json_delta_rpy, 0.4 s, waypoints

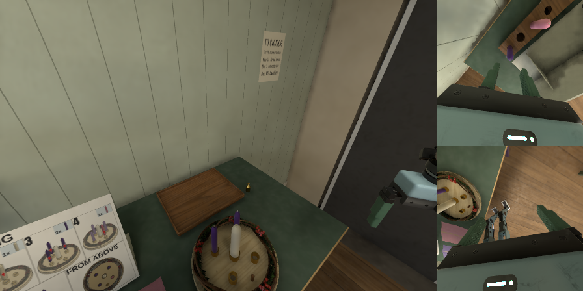R 327 -391 352, 0 0 -100, -30 -95 0, 110. L 377 722 232, -1 -1 -100, -36 -93 1, 44. Base. Head 0 29. Camera 115 0 662, 88 0 -48, 0 -100 0

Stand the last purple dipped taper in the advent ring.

{"right": {"position": {"x": -0.1, "y": 0.1, "z": -0.3}}, "left": {"position": {"x": 0.3, "y": -1.1, "z": -74.5}, "rotation": {"roll": 0.2, "pitch": -0.4, "yaw": 0.1}}, "base": {"forward": -0.2, "left": 0.1, "turn_left": 0.0}, "head": {"pan": 0.0, "tilt": -0.1}}
